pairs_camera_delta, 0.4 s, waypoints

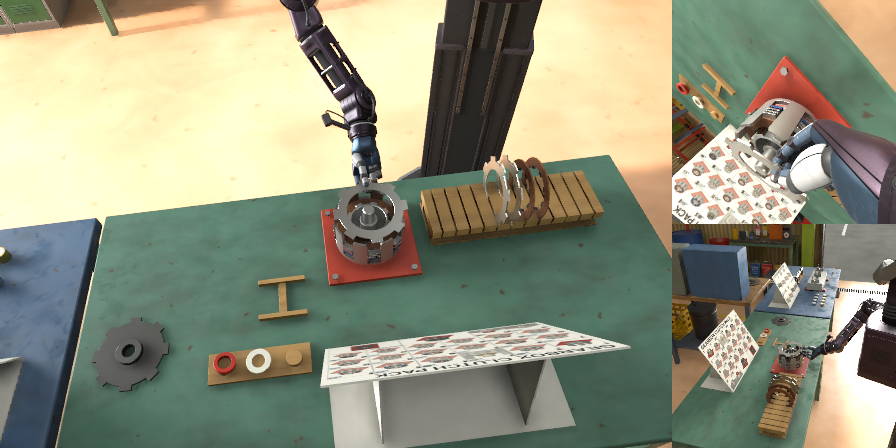R 62 -82 1019, 12 67 -73, 5 73 68, 0, tips 13 34 104, 20 45 105, 5 45 105, -9 36 47, -18 35 43. Base. Camera 912, -6 -58 -81

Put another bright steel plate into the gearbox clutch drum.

position x=-1 y=+11 z=+16 rotation rx=+2.1 ry=+1.1 rz=+0.4 thumb thumb_x=+2 thumb_y=+20 thumb_z=-9 index index_x=-1 index_y=-8 index_z=-4 middle middle_x=+0 middle_y=-9 middle_z=-4 ring ring_x=+0 ring_y=+0 ring_z=+0 little little_x=+0 little_y=+0 little_z=+0 | base forward=+0 left=+0 turn_left=+0.0
